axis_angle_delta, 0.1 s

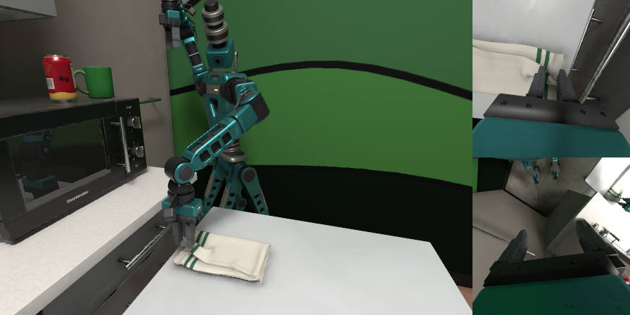R 281 34 1362, 0 0 -100, 0 100 0, 94. L 425 577 815, 0 0 -100, 71 -70 0, 26. Camera 573 1191 1259, -43 -85 -31, -89 45 0

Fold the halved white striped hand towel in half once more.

left position: 0.1 0.0 0.9; rotation: -0.80 0.51 -0.33 0.1
